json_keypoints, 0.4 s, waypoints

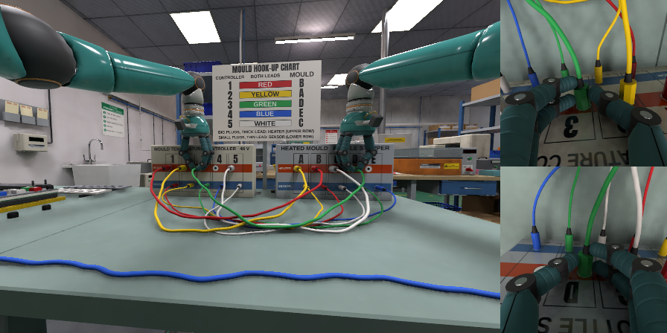R 675 -262 104, 8 -1 -100, -8 100 -1, 12, tips 0 -14 145, 12 14 147, -12 17 147. L 686 205 104, 9 0 -100, 18 98 2, 12, tips 0 14 145, 12 -15 147, -12 -16 147. Base. Camera 182 6 126, 100 6 -5, 6 -100 0
{"right": {"points": [665.6, -260.7, 223.7, 676.2, -277.5, 104.3, 673.6, -245.7, 103.9], "thumb": [0.0, -13.6, 145.3], "index": [11.5, 14.1, 146.5], "middle": [-11.5, 16.6, 147.0]}, "left": {"points": [674.8, 204.8, 223.9, 688.5, 220.4, 104.7, 682.7, 189.1, 104.2], "thumb": [0.0, 13.5, 145.4], "index": [11.5, -14.7, 146.8], "middle": [-11.5, -16.1, 146.9]}, "base": [0.0, 0.0, 0.000]}

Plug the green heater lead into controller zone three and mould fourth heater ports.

{"right": {"points": [666.4, -260.8, 223.7, 677.2, -276.9, 104.3, 674.7, -246.2, 103.9], "thumb": [0.0, -13.9, 145.4], "index": [11.5, 14.3, 146.6], "middle": [-11.5, 16.7, 147.0]}, "left": {"points": [673.8, 205.8, 223.0, 687.6, 222.4, 103.7, 681.4, 189.0, 103.2], "thumb": [0.0, 16.5, 145.3], "index": [11.5, -17.5, 146.3], "middle": [-11.5, -16.8, 146.4]}, "base": [0.1, 0.0, 0.000]}
